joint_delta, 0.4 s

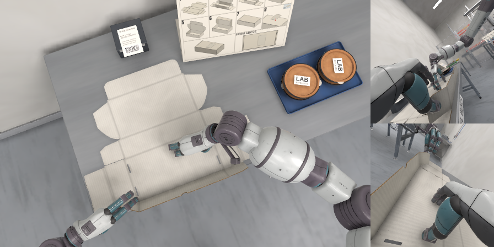R joints 90 33 -66 82 90 -64 -44, 790 -52 22, 2 0 -100, 15 99 1, 90, tips 21 3 153, 29 113 154, 6 114 154. L joints 61 64 -48 99 155 -42 -94, 678 224 90, 24 -68 -69, -24 65 -72, 62, tips 22 -17 153, 30 -99 155, 6 -99 154. Torso joints 421. Base. Camera 706 6 1079, 17 -6 -98, -33 -94 0

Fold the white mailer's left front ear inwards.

R496497495494497501495502t501500500i501502500m500500500 L526405524478375469602499t498500500i500500500m500500500 B500500500
